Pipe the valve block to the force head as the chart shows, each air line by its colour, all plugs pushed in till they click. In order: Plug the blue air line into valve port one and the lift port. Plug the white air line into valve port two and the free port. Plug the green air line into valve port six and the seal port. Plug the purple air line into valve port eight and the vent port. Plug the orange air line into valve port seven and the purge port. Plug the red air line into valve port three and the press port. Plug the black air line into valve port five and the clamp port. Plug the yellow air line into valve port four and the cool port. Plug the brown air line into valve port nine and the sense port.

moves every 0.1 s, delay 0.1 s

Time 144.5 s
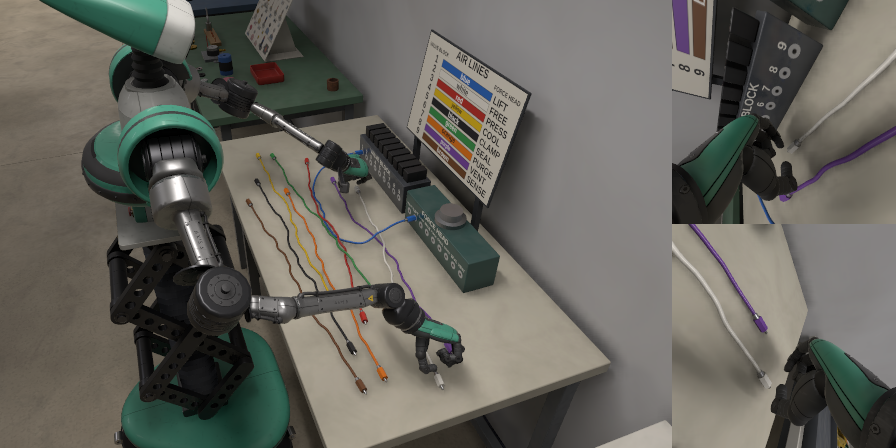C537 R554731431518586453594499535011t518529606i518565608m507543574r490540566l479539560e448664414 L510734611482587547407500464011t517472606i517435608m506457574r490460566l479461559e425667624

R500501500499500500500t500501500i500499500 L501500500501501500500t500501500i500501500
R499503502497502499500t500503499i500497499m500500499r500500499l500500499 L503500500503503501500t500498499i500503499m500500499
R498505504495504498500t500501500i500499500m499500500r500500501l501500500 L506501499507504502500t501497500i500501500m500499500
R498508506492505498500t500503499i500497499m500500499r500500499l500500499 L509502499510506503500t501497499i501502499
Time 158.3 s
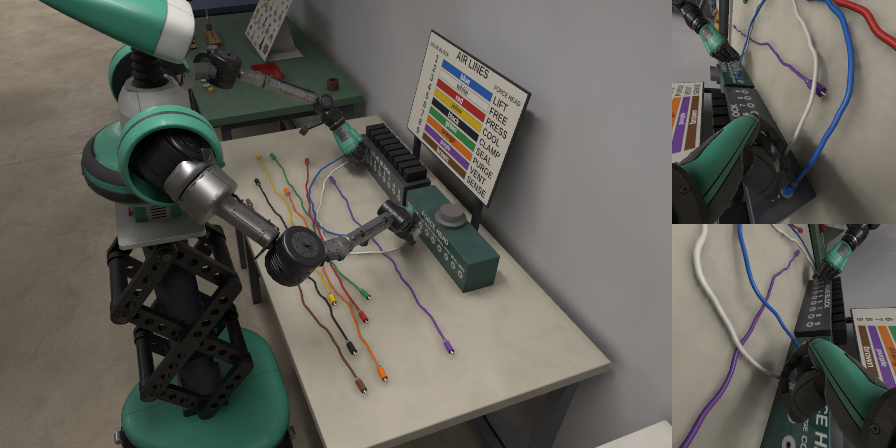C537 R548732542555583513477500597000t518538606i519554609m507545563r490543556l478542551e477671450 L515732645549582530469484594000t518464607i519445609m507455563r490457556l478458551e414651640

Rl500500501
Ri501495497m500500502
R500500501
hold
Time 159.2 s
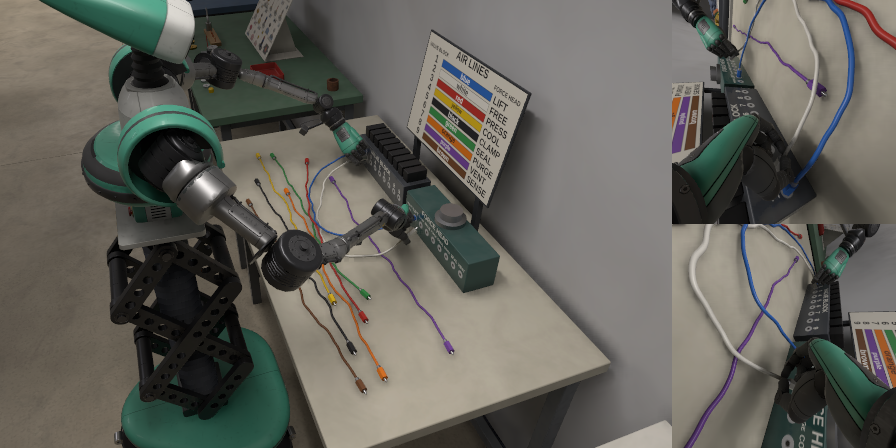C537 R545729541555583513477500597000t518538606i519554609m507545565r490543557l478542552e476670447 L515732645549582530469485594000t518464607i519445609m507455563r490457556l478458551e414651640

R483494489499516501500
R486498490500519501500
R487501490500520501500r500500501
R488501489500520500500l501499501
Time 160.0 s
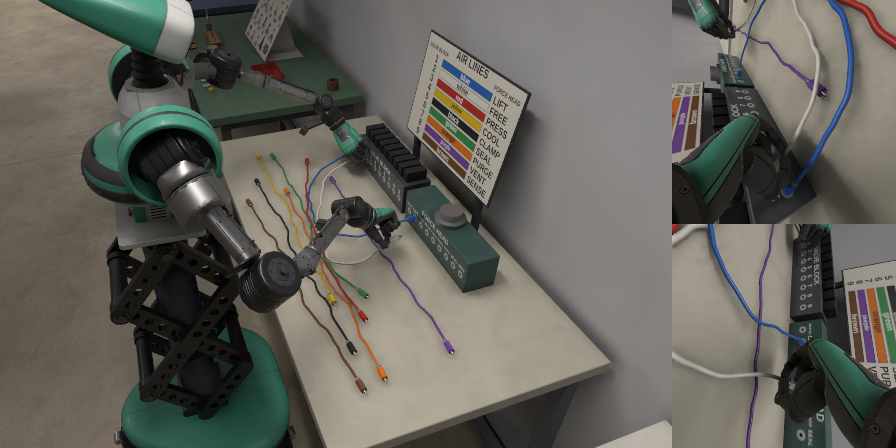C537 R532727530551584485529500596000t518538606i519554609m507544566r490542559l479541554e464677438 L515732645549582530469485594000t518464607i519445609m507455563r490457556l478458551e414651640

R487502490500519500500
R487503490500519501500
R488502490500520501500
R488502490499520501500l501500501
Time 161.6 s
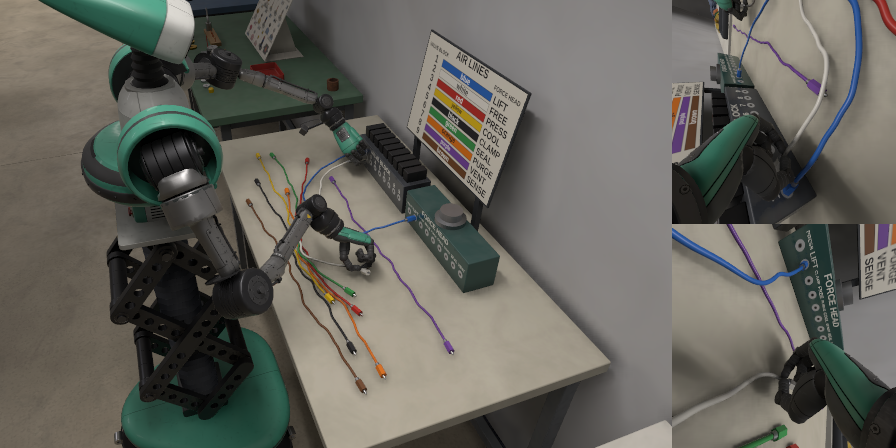C537 R515739515520587454592500540000t517538606i519554609m507544567r490541560l479540555e450693448 L515732645549582530469484594000t518464607i519445609m507455563r490457556l478458551e414651640

hold
Rr500501499
hold
Rl500501499
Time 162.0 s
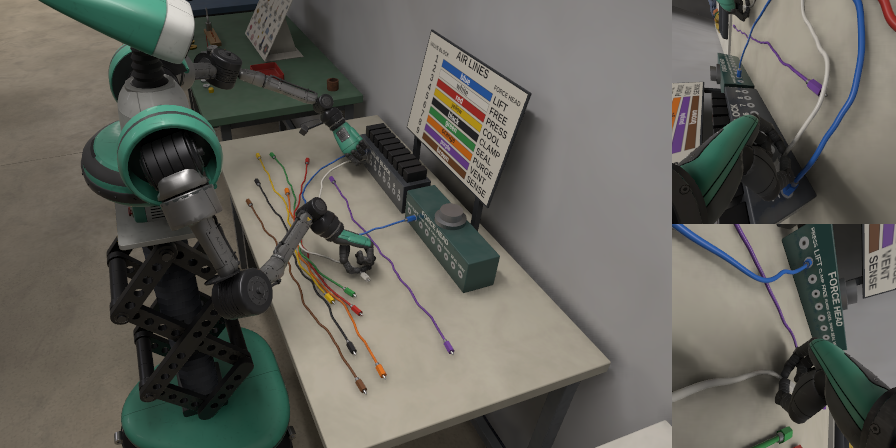C537 R515739515520587454592500540000t517539606i519554609m507544566r490542558l478541553e450693448 L515732645549582530469484594000t518464607i519445609m507455563r490457556l478458551e414651640

hold
Rm500501499
Ri501495497
Rt501500500i500500498m500500502r500499501l501500501
Rt500493501i499508499r500498503l501499504
Rt500488502i498513499m499500505r500497505l501498506
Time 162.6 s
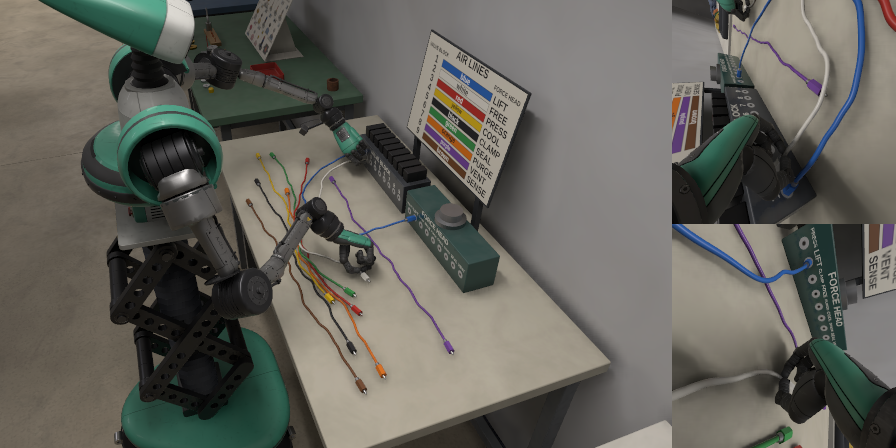C537 R515739515520587454591500540000t517537606i519555608m507544567r490541559l479541554e450693448 L515732645549582530469485594000t518464607i519445609m507455563r490457556l478458551e414651640

Rt500488500i499513500m499500503r500497504
Rm500500506r500499503l500499504
Ri500503500m500499505r500500502l500500502
Rl500500501
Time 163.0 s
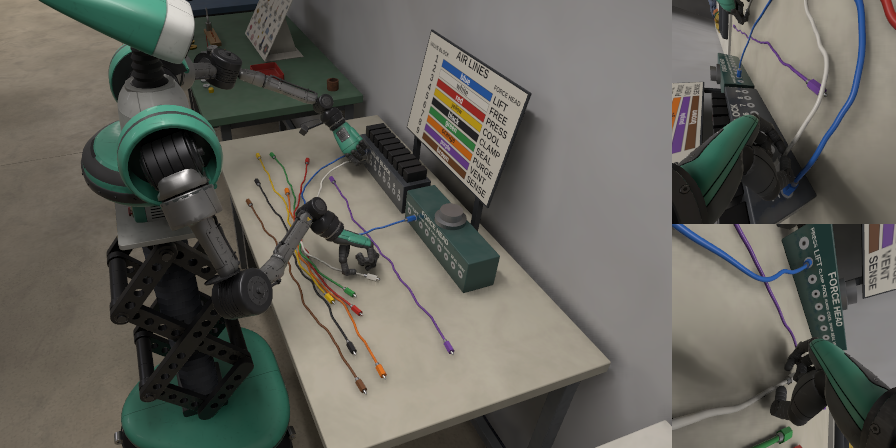C537 R515739515520587454592500540015t517526606i518568608m506544573r490539564l479539559e450693448 L515732645549582530469485594000t518464607i519445609m507455563r490457556l478458551e414651640

Rr500501501
Rr500501501
R500499500r500501501
R500498500
R501496500
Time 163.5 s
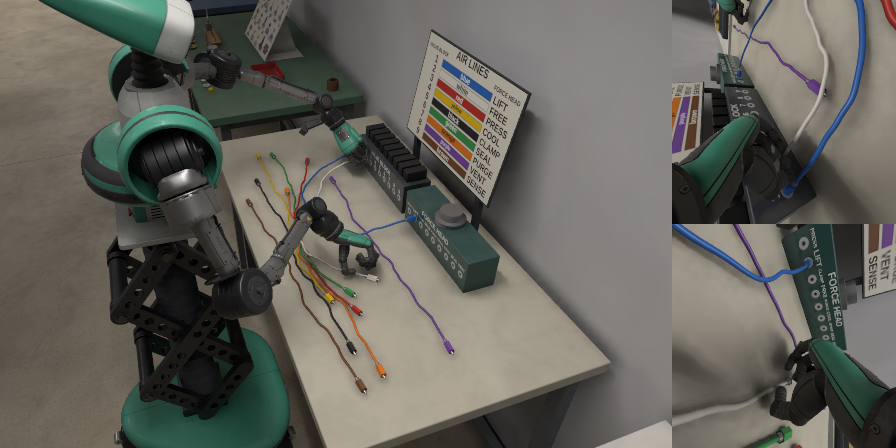C537 R515739515520587454592500540015t517526606i517568608m506543574r490540566l479539559e450693448 L515732645549582530469485594000t518464607i519445609m507455563r490457556l478458551e414651640

R501493500
R501489500
R500486500e506497498
R500485500
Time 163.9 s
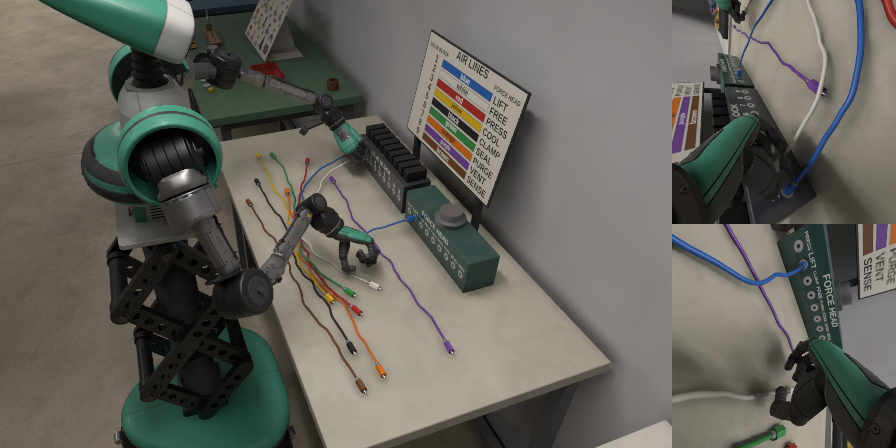C537 R515735515521587454592499540015t517526606i517568608m506543574r490540566l479539559e451692447 L515732645549582530469485594000t518464607i519445609m507455563r490457556l478458551e414651640

R501487500
R501488501
hold
R500498500
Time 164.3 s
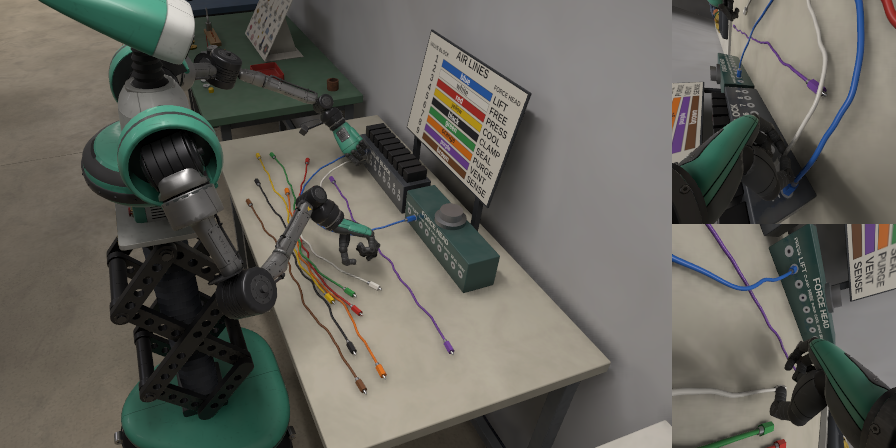C537 R515730515521587454591500540015t517526606i517568608m506543574r490540566l479539559e453691447 L515732645549582530469485594000t518464607i519445609m507455563r490457556l478458551e414651640

hold
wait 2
R501500497500497500500t500501500i500499500
R503501494500493500500t500503499i500497499m500500499
R504501489500489501500t500502500i500498500m500501500
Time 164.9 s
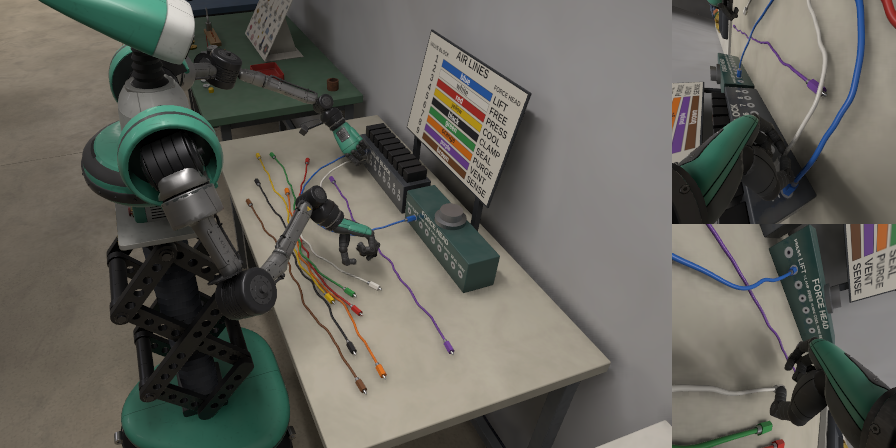C537 R515730514523586455590500545014t517526606i517567608m506543574r490540566l479539559e453690444 L515732645549582530469485594000t518464607i519445609m507455563r490457556l478458551e414651640

R505501486500485501500i500498500
R505502484500483501500t500504499i501496498m500500498r500500498l500500498
R505502484501482500500t500499500i500499500m500500501r500500501l500499500
R505502485501483500500t500502499i500497499m500499500r500500499l500500499
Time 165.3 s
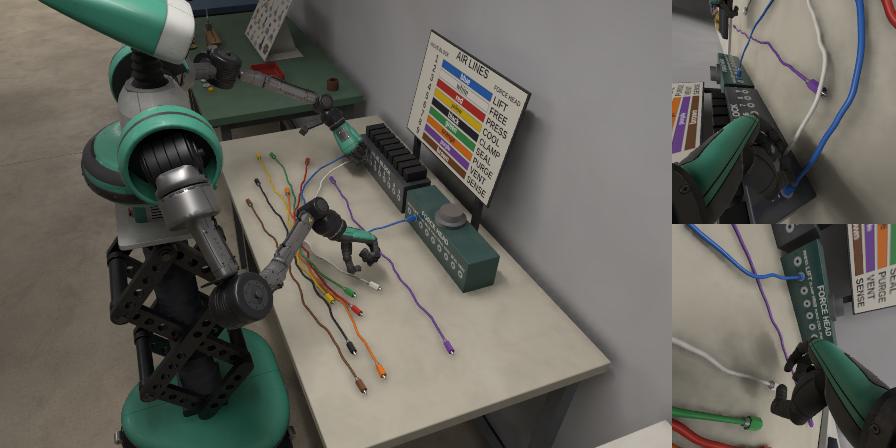C537 R518731508532587461577500564010t518529605i518564606m506544573r490540565l479539558e452682432 L515732645549582530469485594000t518464607i519445609m507455563r490457556l478458551e414651640

R504501486501485500500t500499501i500501501m500500501r500500501l500500501
R504501489500489501500t500502500i500498500
R503501492500492501500t500500501i500501501
hold
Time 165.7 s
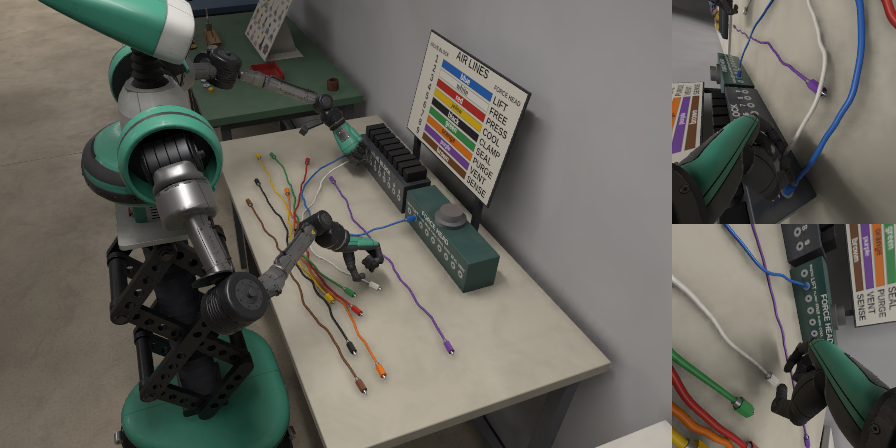C537 R519731504538587468565500576009t517530606i518564607m506543574r490540566l478539559e452674424 L515732645549582530469485594000t518464607i519445609m507455563r490457556l478458551e414651640

hold
Rt500499500
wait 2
R501503501498499497500t500501500i500499500
R501506503496498494500
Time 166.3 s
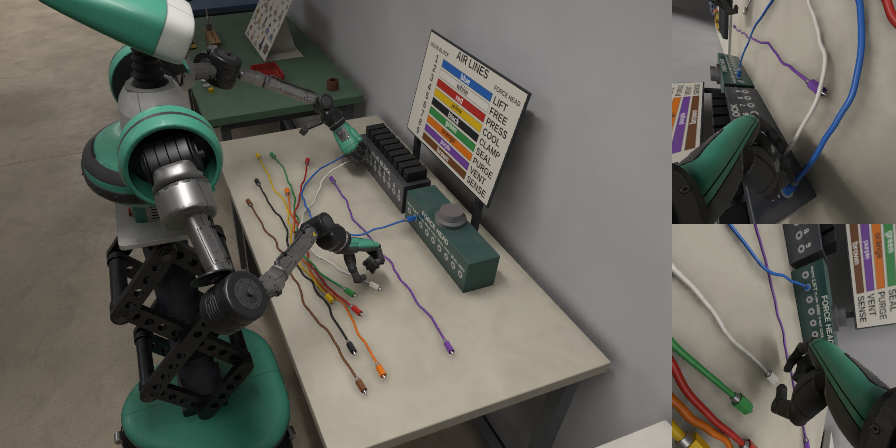C537 R520732504539586467563500577010t517529606i518565608m506543574r490540566l478539559e452674423 L515732645549582530469484594000t518464607i519445609m507455563r490457556l478458551e414651640

R500509504493497492500
R500511505492496491500
R500513505493497491500
R500514504495498493500
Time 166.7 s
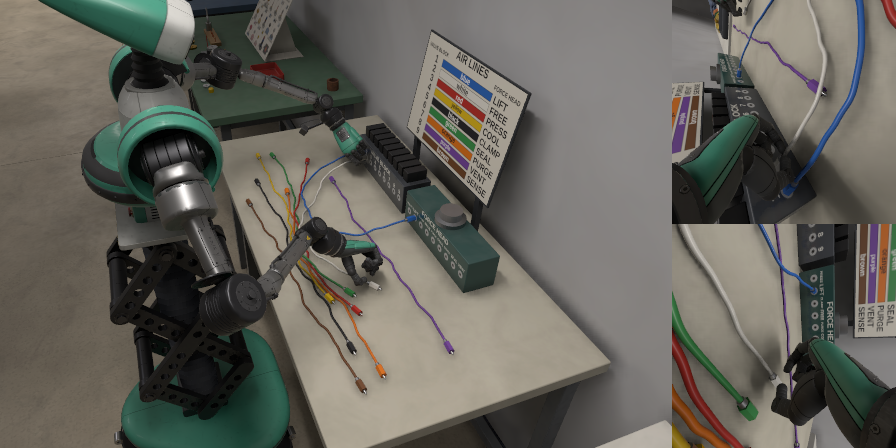C537 R520736505551577461560500580009t517530606i518564608m506543574r490540566l478539559e450679427 L515732645549582530469485594000t518464607i519445609m507455563r490457556l478458551e414651640

R500514502
R500514500
R500509500
hold
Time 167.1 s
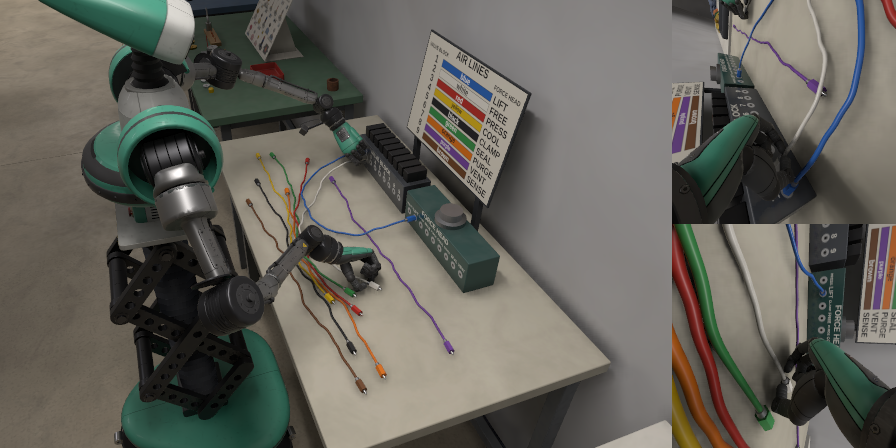C537 R520740506554574460559500580009t517530606i518563607m506543574r490540566l478539559e449682429 L515732645549582530469484594000t518464607i519445609m507455563r490457556l478458551e414651640

hold
Ri500501501
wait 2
R500501500500500501500t500505500i500496501
R500500500501500502500
Ri500495500
Ri501495500
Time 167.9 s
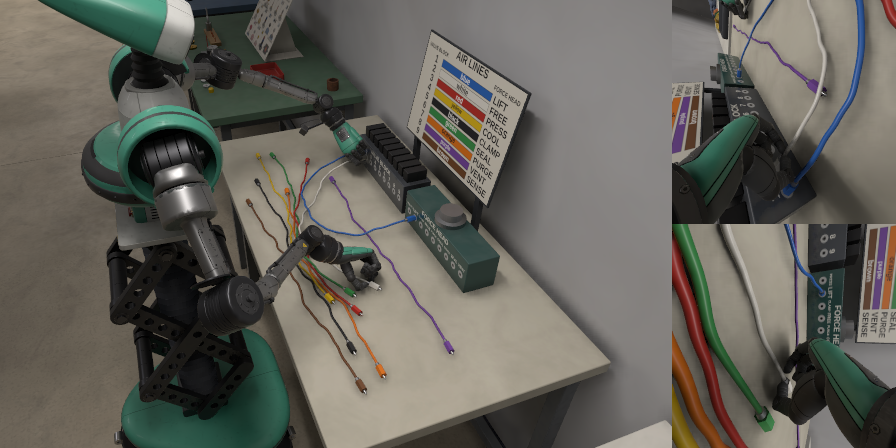C537 R520740506553575461559500580003t517534606i518561608m506543574r490540566l478539559e449681428 L515732645549582530469485594000t518464607i519445609m507455563r490457556l478458551e414651640

Ri501495500
Rt501501500i501495500
Rt500502500i500495500
Rt500499499i500499499
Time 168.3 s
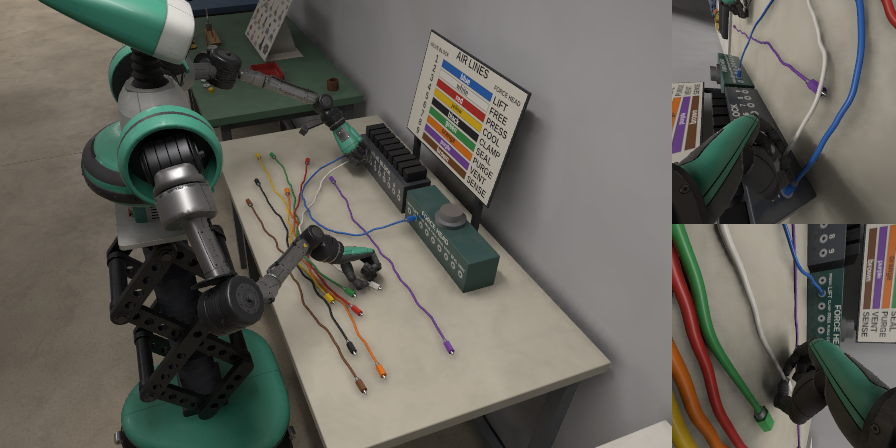C537 R520740506553575461559500580000t517535606i519556608m506543574r490540566l478539559e449681428 L515732645549582530469485594000t518464607i519445609m507455563r490457556l478458551e414651640

Rt500503498i500497498m500500499r500500499l501500499
R500501499t501506496i501494496m500500497r500500497l501500497
R500499500t501507496i501493496
R499489502t501508496i501492496m500500497r500500497
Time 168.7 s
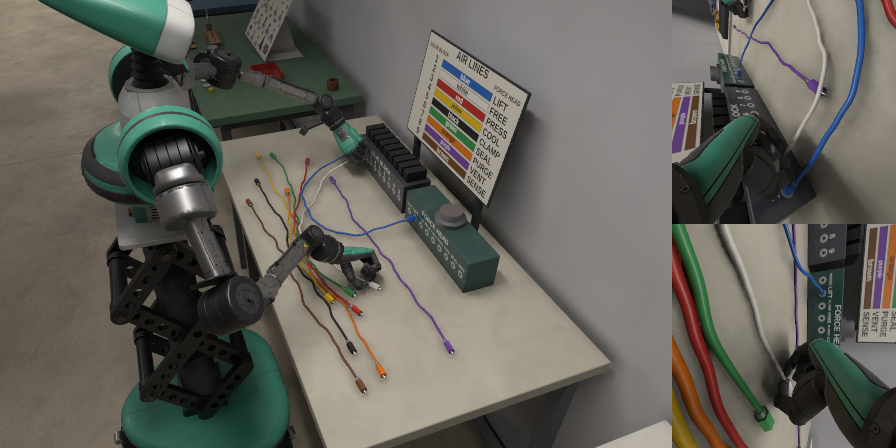C537 R520740506553576461559500580000t517535606i519556608m506544573r490540565l479539558e449681428 L515732645549582530469485594000t518464607i519445609m507455563r490457556l478458551e414651640

R499479505500498500500t501507497i501493497m500500497r500500497l501500498
R505477511500492500500t501504498i501496498m500500497l501501498
R511482517501487501500t501504498i501497498m500500497r500500497l500500498e515487497
R515488521501483502500m500500497r500500497l500500498
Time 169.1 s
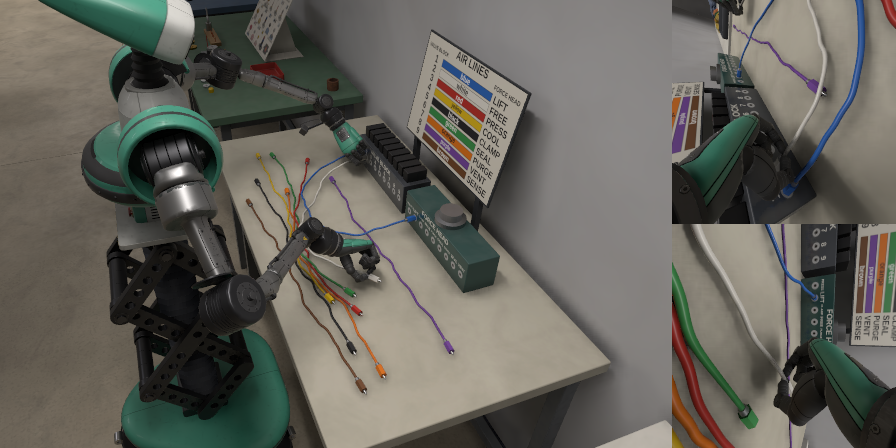C537 R521733509556576465553500585000t518535606i519556608m506544568r490540561l480540555e453678427 L515732645549582530469484594000t518464607i519445609m507455563r490457556l478458551e414651640

R517493521501481502500i500496498m500500497r500501498l500500498
R517495521501480502500t500505498i500495498m500500497r500501498l500501498
R518495522501480502500t500506497i501494497m500501498
R518496522501480503500t500507497m500501498r499501498l500501499
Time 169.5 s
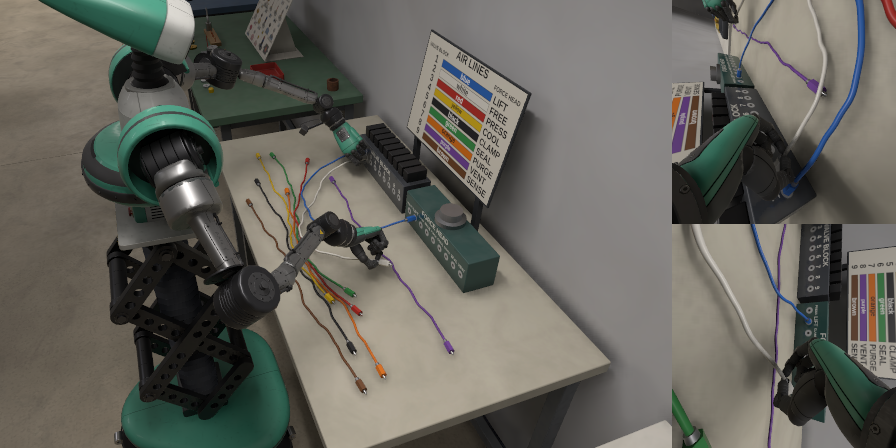C537 R528730519561577481529500596000t518535606i519556608m506544565r491541558l479540552e460673429 L515732645549582530469484594000t518464607i519445609m507455563r490457556l478458551e414651640

R518496522501480503500t501508497i502493496l500501499
R518495521501480502500t501508496i502492495r499501499
R518495522501480502500t501509496i501491495r500501499l500501499
R518496522501480503500r500502499
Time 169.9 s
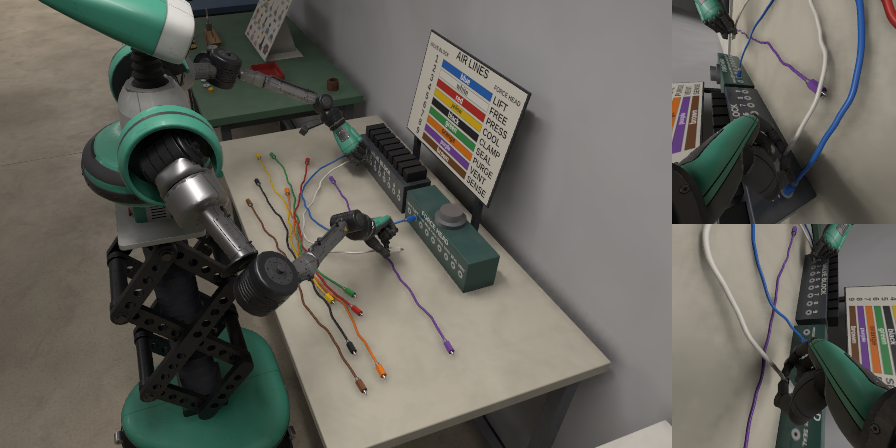C537 R535728528562579499501501600000t517536606i520556608m506545563r490542557l478541551e470667433 L515732645549582530469484594000t518464607i519445609m507455563r490457556l478458551e414651640

R518497521500481504500
R519500519500482504500
R518504519500483505500
R514507515500487505500
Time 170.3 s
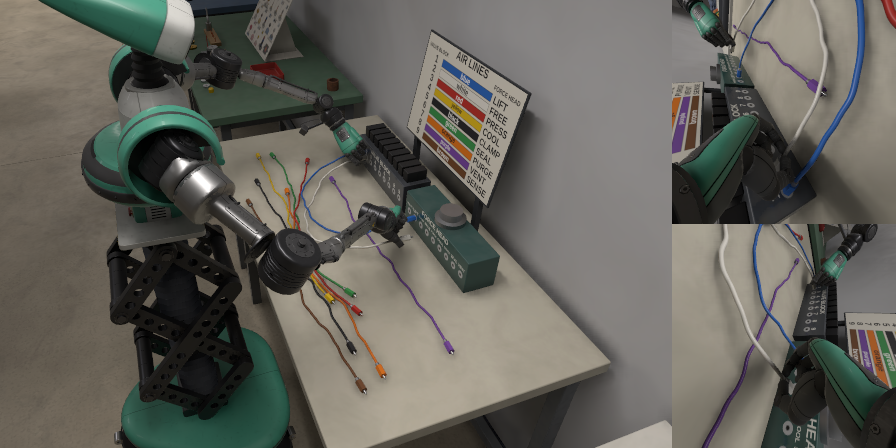C537 R543727537556581514475501597000t517535606i518556608m506545563r490543556l478542551e479663443 L515732645549582530469484594000t518464607i519445609m507455563r490457556l478458551e414651640

R509508510500492505500
R505506505500496503500
Rt501506497i501493496
R500501500t501504498i501495497
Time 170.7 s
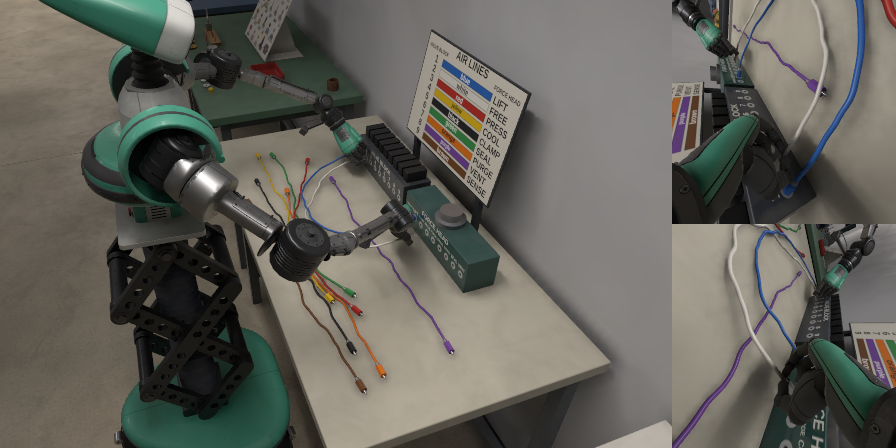C537 R546730541550584520464499593000t517535606i518556608m506545563r490543556l478542551e481665450 L515732645549582530469484594000t518464607i519445609m507455563r490457556l478458551e414651640

Rm500500501r500500501l500500501
Rr500499501
hold
hold
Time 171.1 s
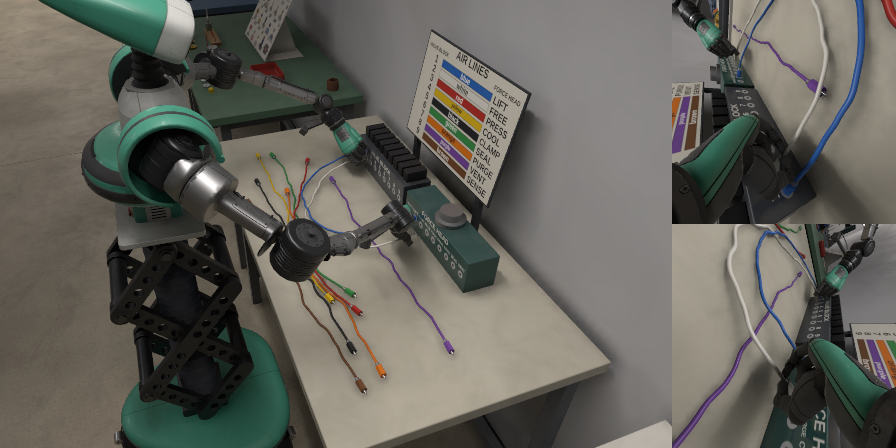C537 R546730541550584520464499593000t518535606i519556608m506545564r490543557l478542552e480665449 L515732645549582530469484594000t518464607i519445609m507455563r490457556l478458551e414651640

R505499502499499501500
R509499504499498502500
R512498505499498502500e507497515
R511499505499498502500
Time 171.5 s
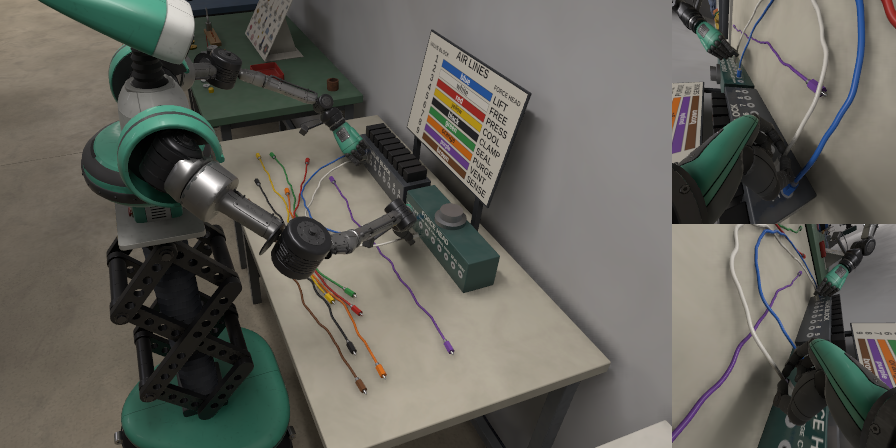C537 R548730542549585520463500593000t518535606i519556608m506545564r490542557l478542552e482665453 L515732645549582530469484594000t518464607i519445609m507455563r490457556l478458551e414651640

R510499505
R508501503
R509499502
R508499502
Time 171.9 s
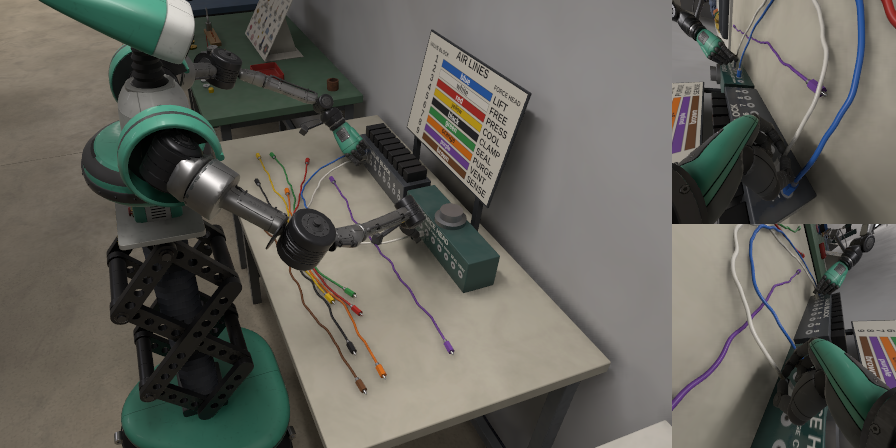C537 R552730544547586520462500592000t518535606i519556608m506545564r490542557l478542552e483665458 L515732645549582530469485594000t518464607i519445609m507455563r490457556l478458551e414651640

R506498501m500500501r500500501l501499501
Rt499506498i501494497r500501500l501500500
Rt499507497i501493497m500500499
Ri502492496r500501499
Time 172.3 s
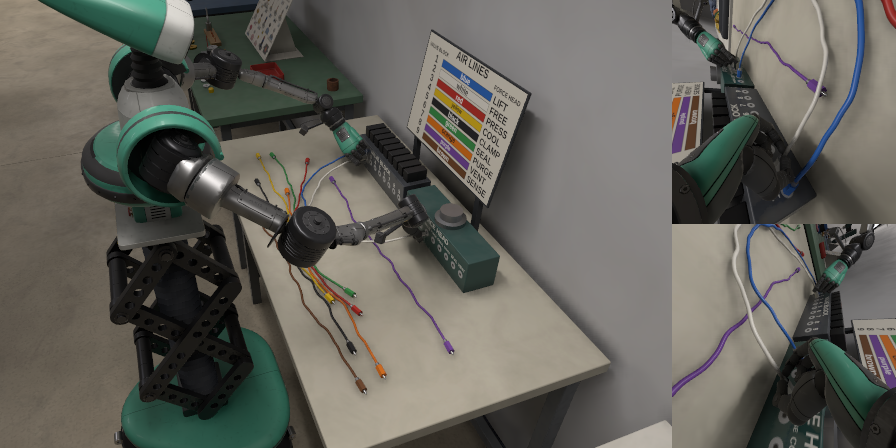C537 R553730544547586520461500592000t519535606i519556608m506545565r490543557l478541552e484665459 L515732645549582530469485594000t518464607i519445609m507455563r490457556l478458551e414651640

R504500500t500508496l500500499
Rt500509496i502491495r500500499
hold
hold
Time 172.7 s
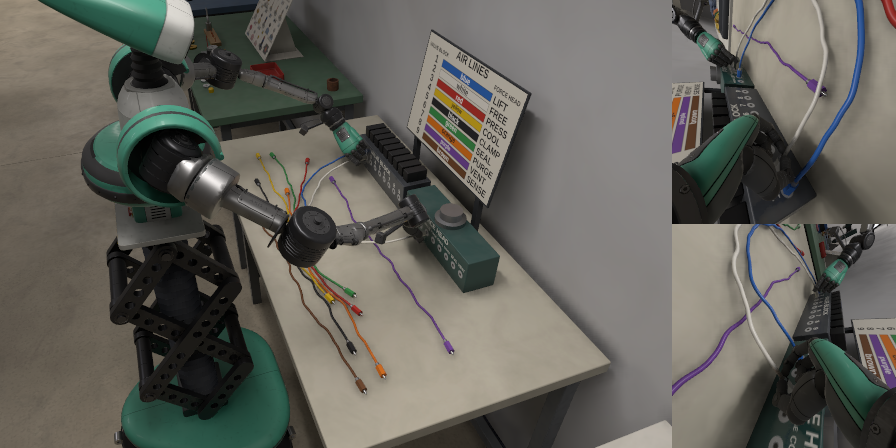C537 R553730544547586520461500592000t519535606i520555608m506545563r490543557l478542551e484665459 L515732645549582530469484594000t518464607i519445609m507455563r490457556l478458551e414651640

R504499501500501499500
R506499501501501498500
R509499502501500497500
R512500502501500497500
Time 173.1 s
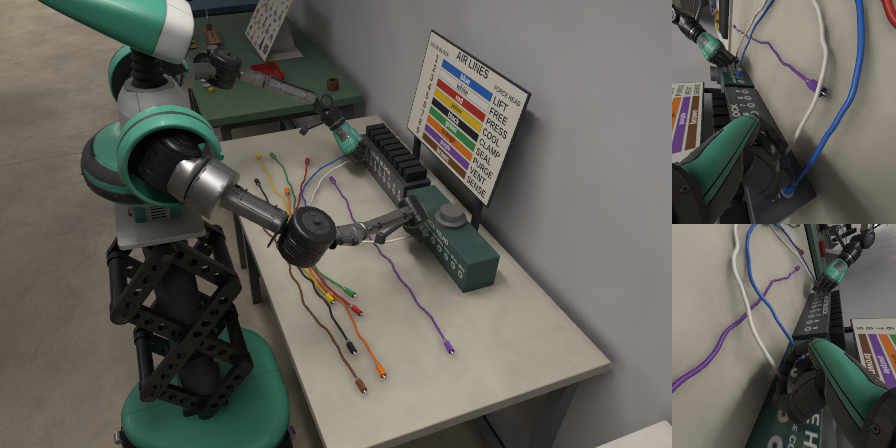C537 R554730544549585520462500592000t520535606i520555608m506545563r490543556l478542551e483665459 L515732645549582530469484594000t518464607i519445609m507455563r490457556l478458551e414651640

R514499502501500497500
R513499502
R512498501501501498500
hold
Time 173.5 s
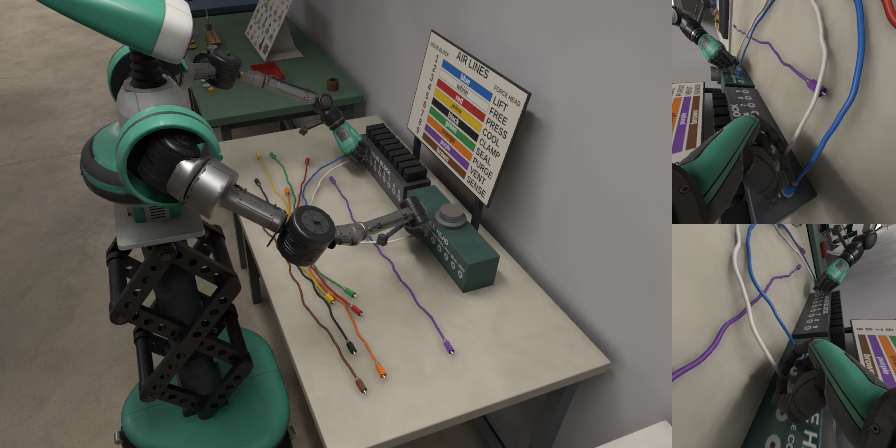C537 R555730545550584521461500592000t521536606i521556608m506545563r490543556l478542551e483666461 L515732645549582530469485594000t518464607i519445609m507455563r490457556l478458551e414651640

R508498500
R504499499
R500500499
R496500498
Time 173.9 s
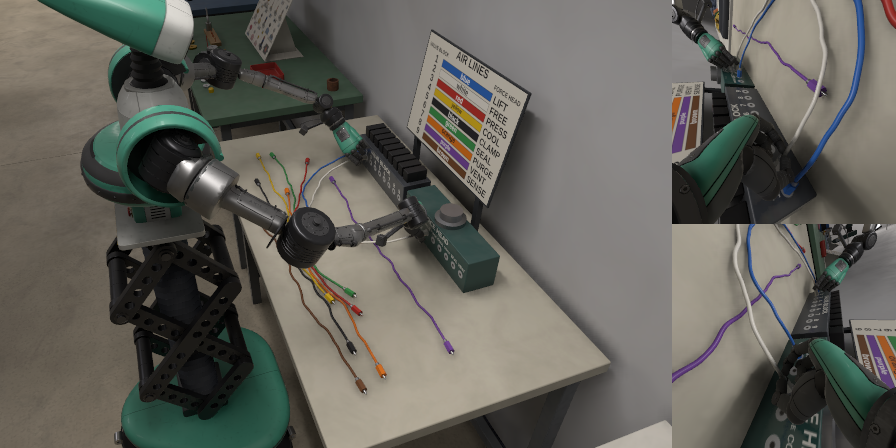C537 R555730545551583521462500592000t520536606i520556608m506545563r490543556l478542551e483666459 L515732645549582530469485594000t518464607i519445609m507455563r490457556l478458551e414651640

R496501499
hold
hold
hold
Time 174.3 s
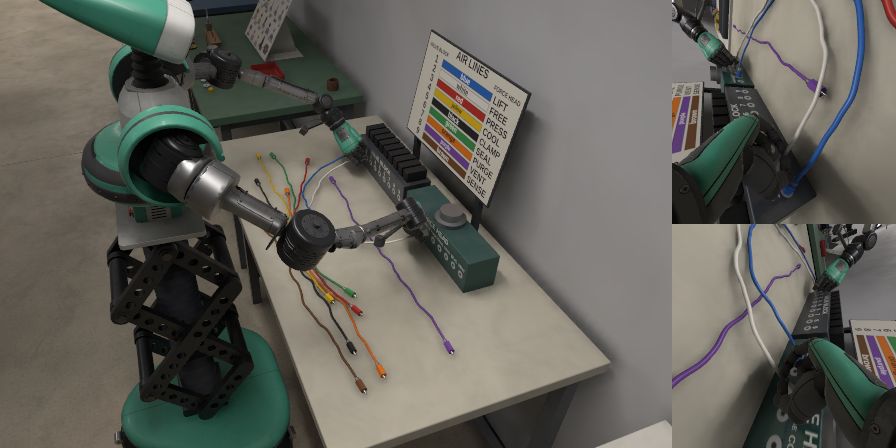C537 R554730544552583521462500592000t518536607i520555609m506545563r490543556l478542551e483666458 L515732645549582530469485594000t518464607i519445609m507455563r490457556l478458551e414651640

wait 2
L502499501e498509498
Le496515497
L502499501e496517496
Le497516496
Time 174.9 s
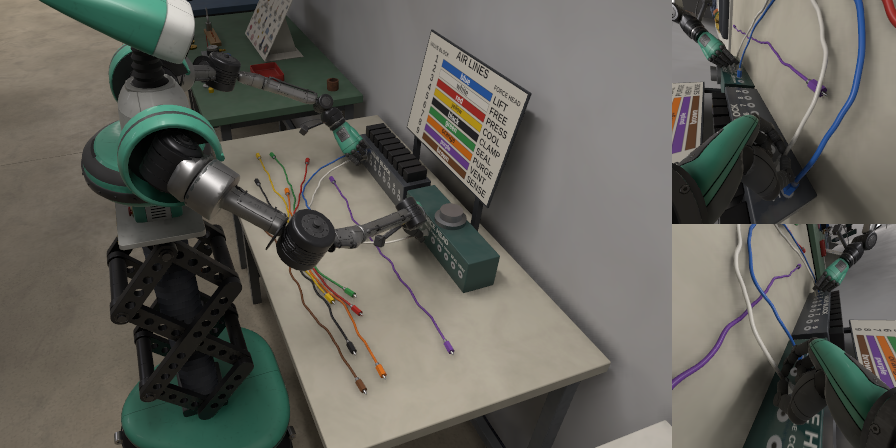C537 R554730544552583521462500593000t518536607i520555609m506545563r490543556l478542551e483666458 L515732645549582530469485594000t518464607i519445609m507455563r490457556l478458551e412656639

Le497516495
Le498517494
L503499501e498517493
Le499517492
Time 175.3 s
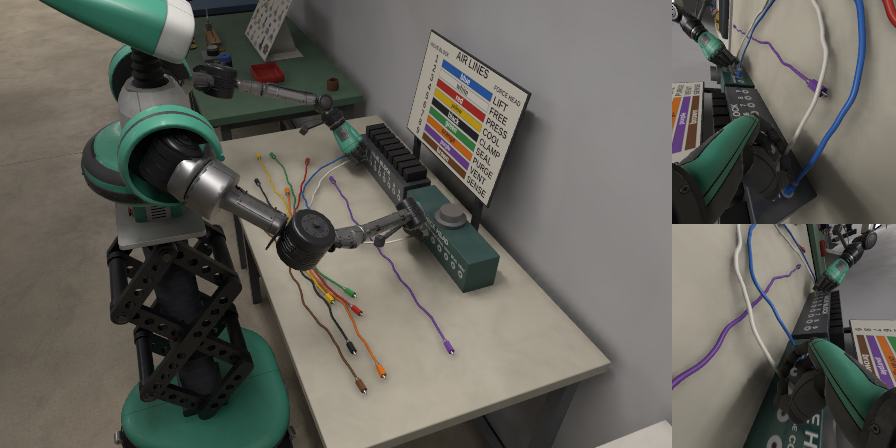C537 R554730544551583521462500592000t518536607i520555609m506545563r490543556l478542551e483666458 L515732645549582530469484594000t518464607i519445609m507455563r490457556l478458551e410662637

Le499517491
L503498501e500517489
L502498501500500499500t501491495i502509494e500515490
R500499500t500504497i499496496m500500503r500499502l500499501 L501498500t500495497i501504496m500501503r500501502l500501501e499508494
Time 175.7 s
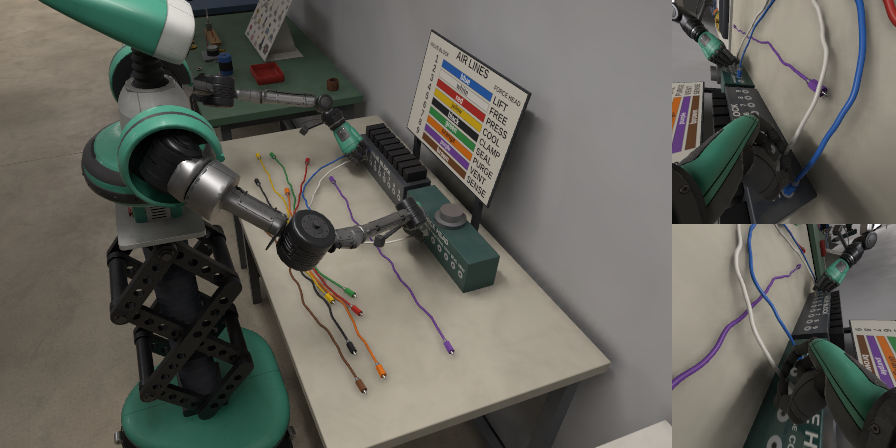C537 R554730544552583521462500592000t518536607i520555609m506545563r490543556l478542551e483666458 L515732645549582530469485594000t518464607i519445609m507455563r490457556l478458551e409669633

Rt500498499i498504498m500498507r500498507l501499503 L500497499t499503500i499495498m500502507r500501504l501502506e498502499
R500498500t500494499i498509499m500500508r500498508l501498508 L500497499t499507501i498491499m500500508r500502509l501502505
Rt500493500i499510500 L499495499t499508501i498490500m500501508l501501507
R500497499i499507501m500501504r500499503 L496491498t500505500i499494501m500500502
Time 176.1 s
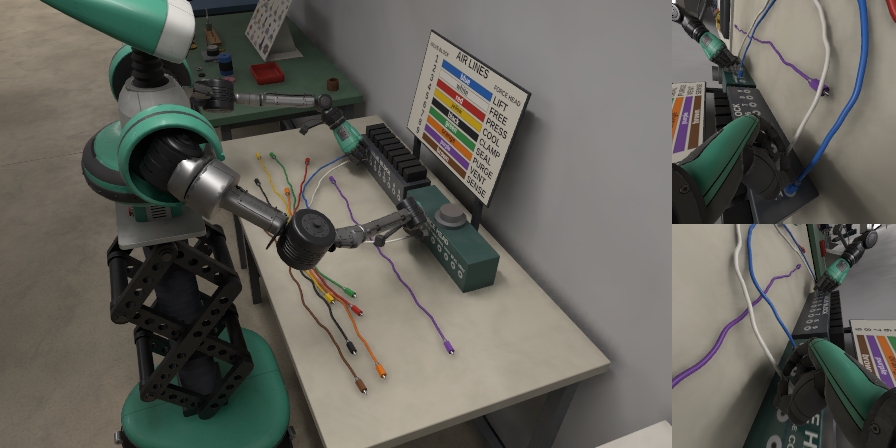C537 R554730544551583521462500592005t518532606i518561607m507544570r490541563l479540556e483666458 L515731645549582530469485594006t518468607i518439607m507456570r490459562l479461556e409670633

R499496499i500502500m500500503r500500502 L491488497498498498500m500500502r500500502l500500502
R497491499500501499500l500500501 L484488495495496494500t500500499m500500502l500500501
R492488498500502498500i500499500r500500501 L477489494493493490500
R485487494501504496500 L472491496494489490500
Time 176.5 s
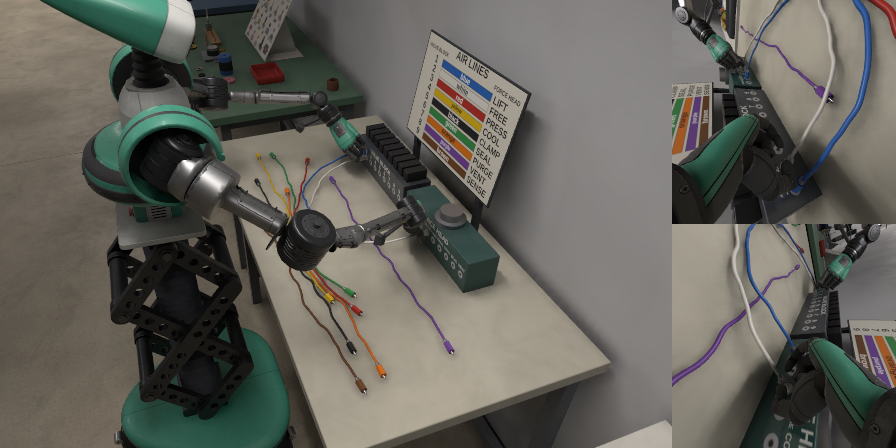C537 R554727544552583521463500593011t518528606i518565607m506544574r490541566l479539559e483664454 L511727643553580528464491593011t518471606i518435608m507456574r490459566l479461559e397670637

R478489490501507494500e494487466 L470495499495485491500
R474492486502510493500t500501500 L471499502498482494500
R474495485502512494500 L473501506500481496500
R476498484502513495500 L475502507501481497500
